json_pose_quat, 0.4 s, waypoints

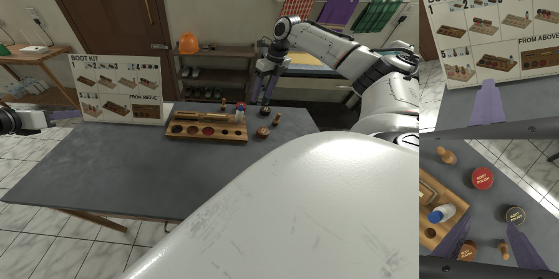R 419 -604 922, 6 -2 -100, -26 -96 0, 69. L 769 65 954, 59 -60 -54, -71 -70 0, 0. Base. Head -40 49. Camera 130 -50 1280, 51 -42 -75, -64 -77 0
{"right": {"position": [0.419, -0.604, 0.922], "rotation": [0.004, 0.991, -0.133, 0.032], "gripper": 0.069}, "left": {"position": [0.769, 0.065, 0.954], "rotation": [0.187, 0.809, -0.338, 0.443], "gripper": 0.000}, "base": [0.000, 0.000, 0.000], "head": [-0.698, 0.849]}

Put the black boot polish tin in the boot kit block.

{"right": {"position": [0.410, -0.657, 0.892], "rotation": [0.001, 0.998, -0.060, 0.007], "gripper": 0.072}, "left": {"position": [0.769, 0.065, 0.953], "rotation": [0.186, 0.810, -0.338, 0.441]}, "head": [-0.697, 0.850]}
